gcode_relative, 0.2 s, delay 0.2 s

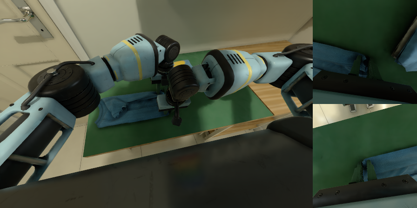R 411 -108 15, 11 7 -99, 0 100 7, 13. L 529 -106 15, -10 7 -99, 0 -100 -7, 23. Base. Camera 211 -14 431, 51 -11 -85, -20 -98 0

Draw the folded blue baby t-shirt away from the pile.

T1 G91 G1 X0.0 Y0.0 Z0.0 A0.0 B0.0 C0.0 S12.5
T2 G91 G1 X0.0 Y0.0 Z0.0 A0.0 B0.0 C0.0 S13.1
